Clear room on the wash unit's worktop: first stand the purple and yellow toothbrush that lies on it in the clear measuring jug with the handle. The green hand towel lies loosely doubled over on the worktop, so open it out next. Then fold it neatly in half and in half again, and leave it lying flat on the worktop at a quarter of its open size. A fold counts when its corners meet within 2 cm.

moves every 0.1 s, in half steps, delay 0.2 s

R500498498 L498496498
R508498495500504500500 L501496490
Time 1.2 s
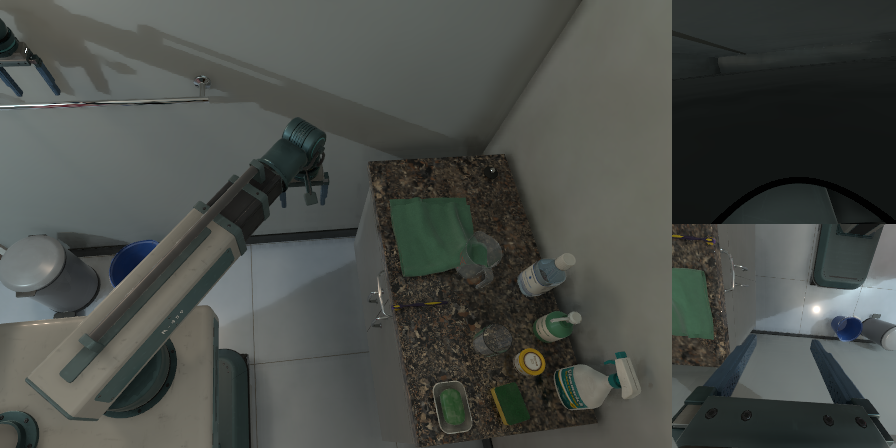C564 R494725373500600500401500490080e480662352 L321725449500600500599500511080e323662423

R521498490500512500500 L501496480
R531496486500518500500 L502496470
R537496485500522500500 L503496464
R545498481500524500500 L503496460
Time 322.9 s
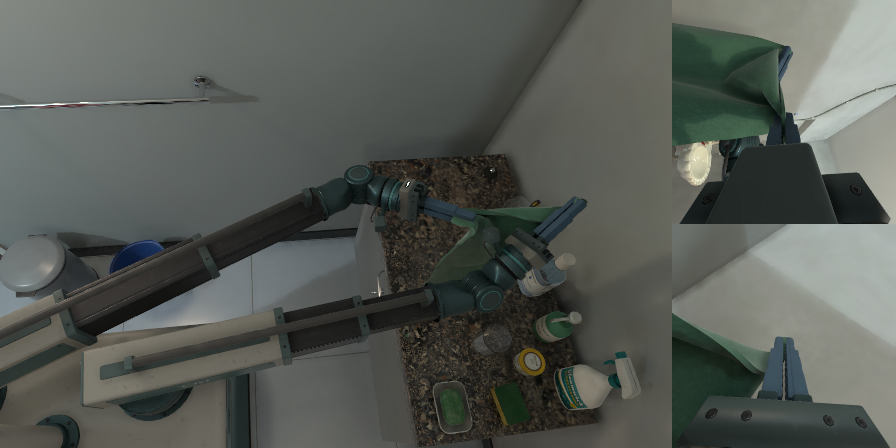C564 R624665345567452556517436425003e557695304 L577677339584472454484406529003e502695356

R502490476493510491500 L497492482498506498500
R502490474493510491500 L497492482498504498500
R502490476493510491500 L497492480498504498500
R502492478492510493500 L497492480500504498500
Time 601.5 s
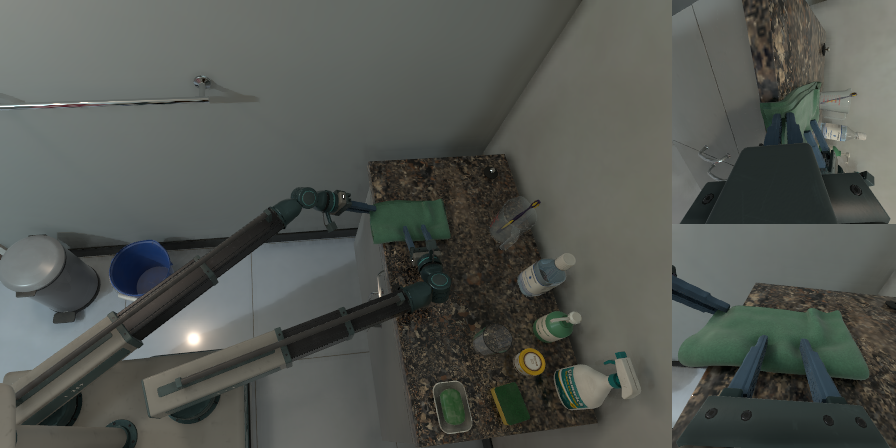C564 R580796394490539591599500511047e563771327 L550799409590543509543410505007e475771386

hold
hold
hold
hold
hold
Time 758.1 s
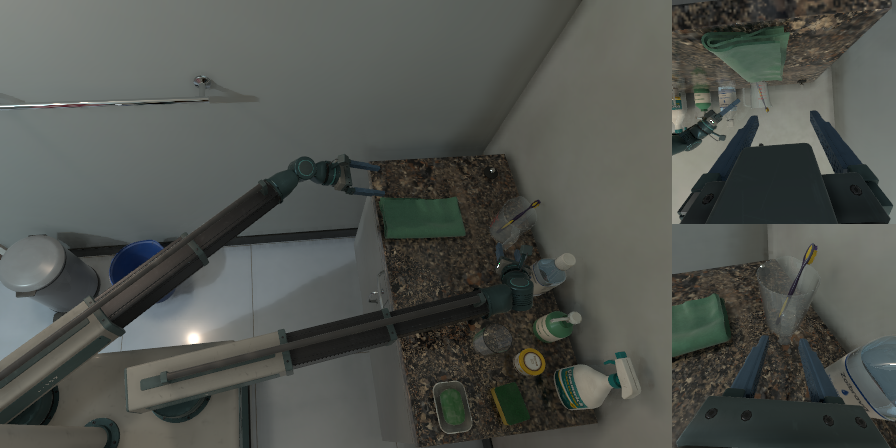C564 R646781371530560574593500463044e602742318 L551764415593534510489500599076e473742391

R509488519502500498500
R507488517502500498494
R507488517502500498500
R507490517
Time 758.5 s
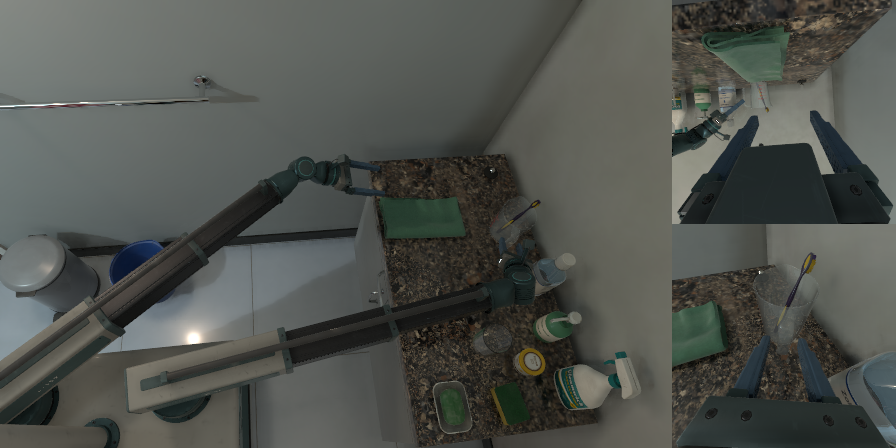C564 R648780375530559575593500463039e604742321 L551764415593534510489500599076e473742391

R507490513502500500500
R505490510
hold
hold
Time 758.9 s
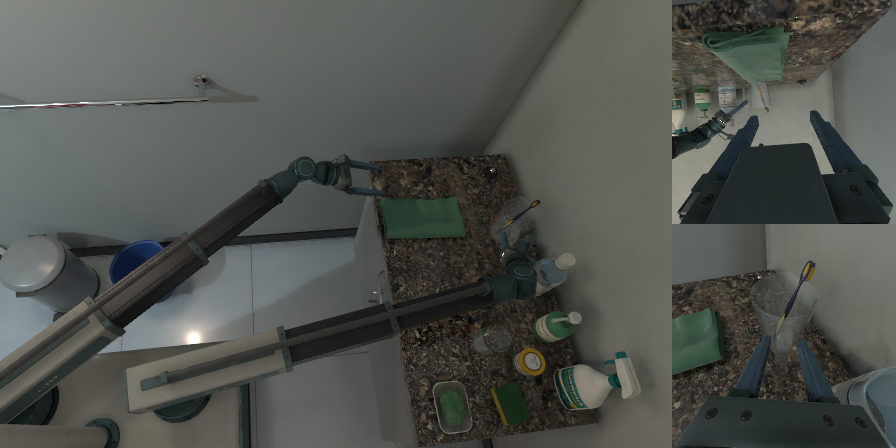C564 R650779379530558576593500463039e606742324 L551764415593534510489500599076e473742391

hold
hold
R500492498500500500461
hold
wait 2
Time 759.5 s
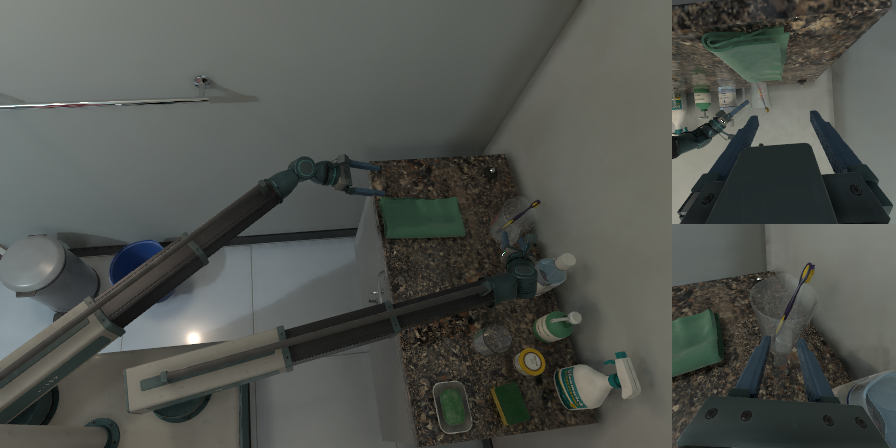C564 R650779380530557576593500463039e606742325 L551764415593534510489500599076e473742391

hold
hold
hold
hold
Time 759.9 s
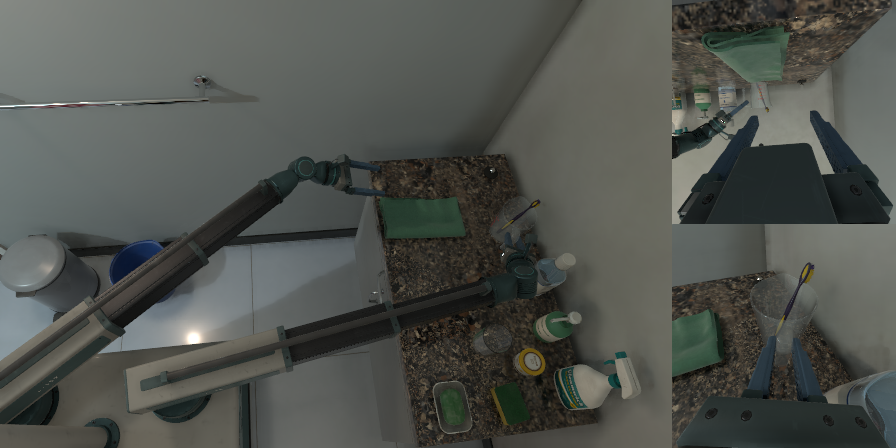C564 R650779380530557576593500463022e607742325 L551764415593534510489500599076e473742391

hold
L498494500
R498484500e502490502 L498484500e504490502
R498470500e502476502 L498470498e504476502
R496458498e500468500 L498462498e504468500
R496460498e500472498 L498466498e504472502
R498474498502500498500 L498480498
L498492498
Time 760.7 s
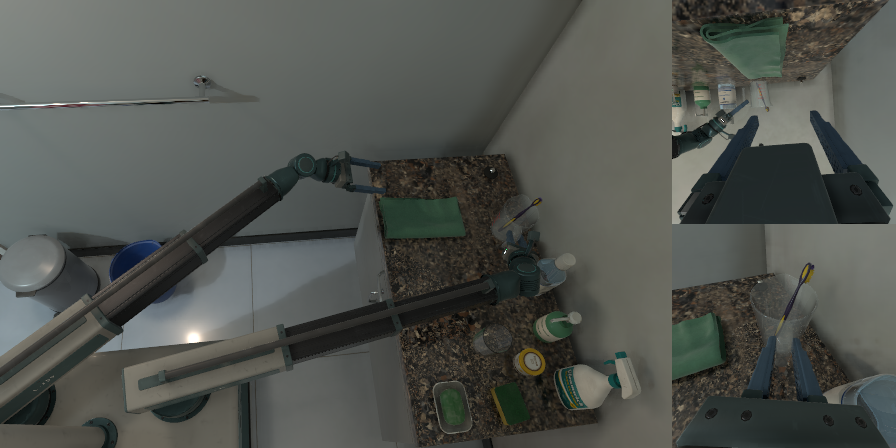C564 R650775380530558576593500463022e607738325 L551760415593534510489500599076e473738391

hold
hold
hold
R494490494
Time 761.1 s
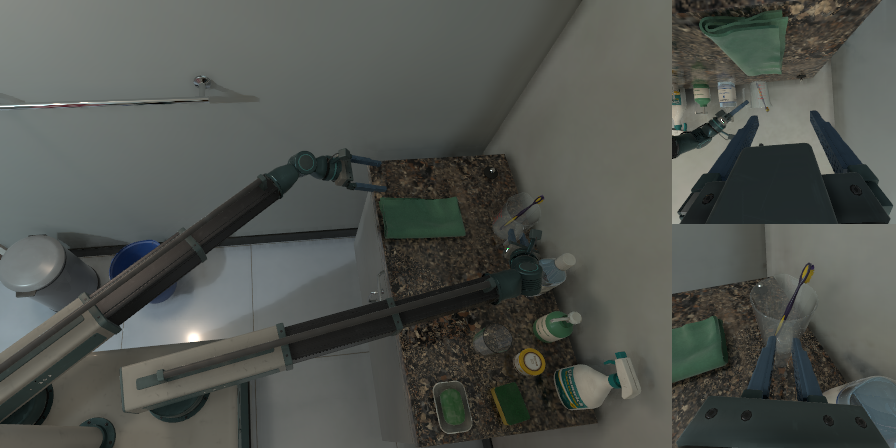C564 R650773380530557576593500463022e606736325 L551758415593534510489500599076e473736391

R489492487
R485492483
R485490485
R483490483
R483492481502498500500
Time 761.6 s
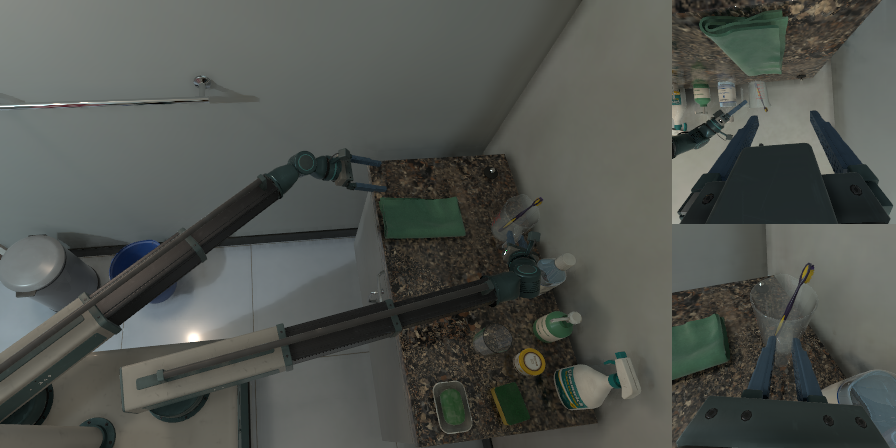C564 R648773378530558576593500463022e605736323 L551758415593534510489500599076e473736391

R482492479
R482492479500496500500
R480492476
R480492476502496500500
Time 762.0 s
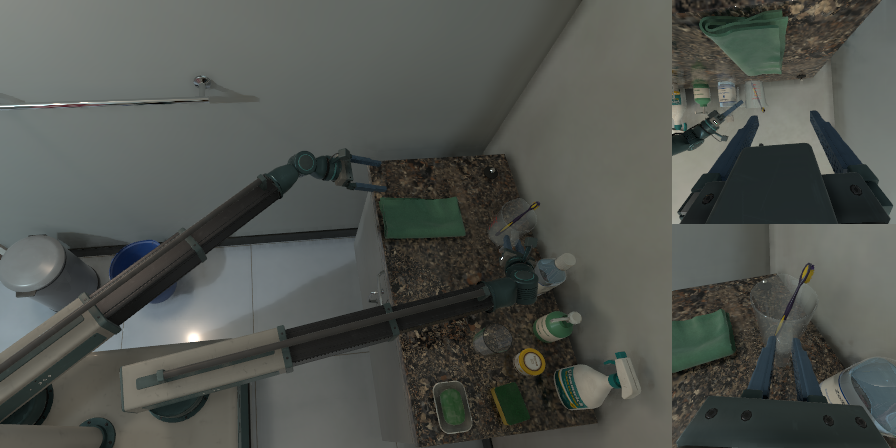C564 R645773374530557576593500464022e602736319 L551758415593534510489500599076e473736391

R478490474502496500500
R478492472500496498500
R478492472500494498500
R478492472502492500500
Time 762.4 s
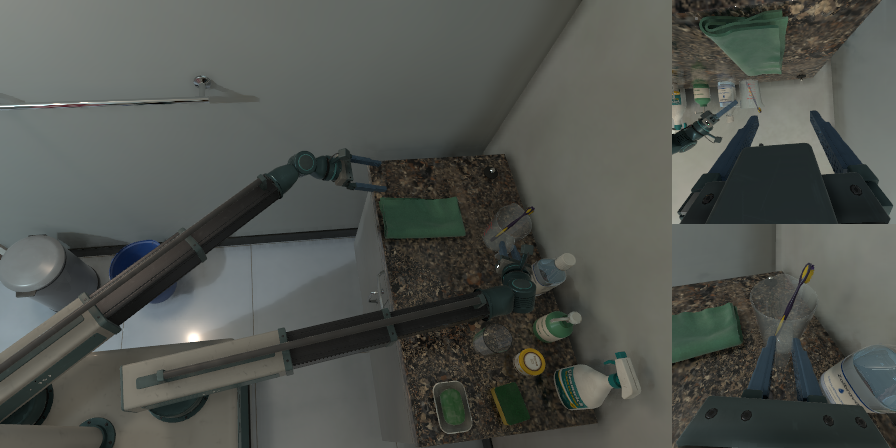C564 R641773369527557577594500467022e599736314 L551758415593534510489500599076e473736391

R476492470502490500500
R476492468500488500500
R476492466500486500500
R478492468502486500500
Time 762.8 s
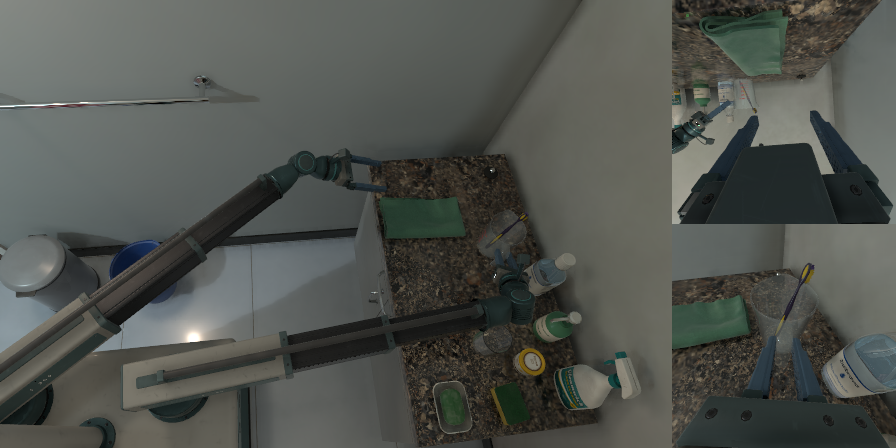C564 R636773363523557579596500472022e597736308 L551758415593534510489500599076e473736391

R480492470502486498500
R480492472500486498500
R480492476500486500500
R484492479502486500500
